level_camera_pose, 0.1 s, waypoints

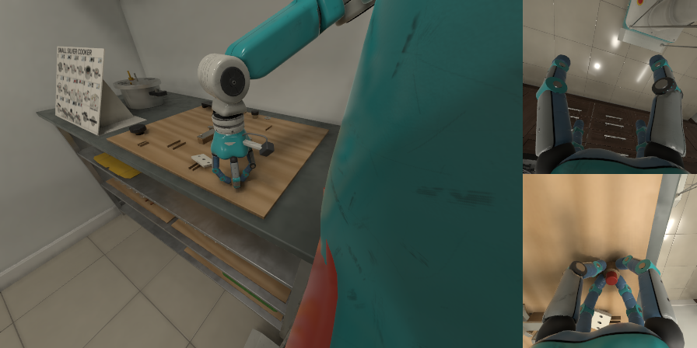R -62 267 326, 0 100 0, -98 0 -22, 19, tips 0 -16 124, 20 0 123, 0 16 123, -14 0 123. L -344 139 -231, 0 100 0, 87 0 50, 126, tips 0 73 123, 73 0 123, 0 -73 123, -73 0 123. Base. Head -60 38. Camera 294, 0 62 79, 100 0 0
R484567332500600500402500478019t500500500i500500500m500500500r500500500 L414535192500600500587500550126t500500500i500500500m500500500r500500500 B500500500 E500500

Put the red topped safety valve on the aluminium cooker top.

R485567331500600500403500478023t500497500i503500500m500503500r497500500 E501500
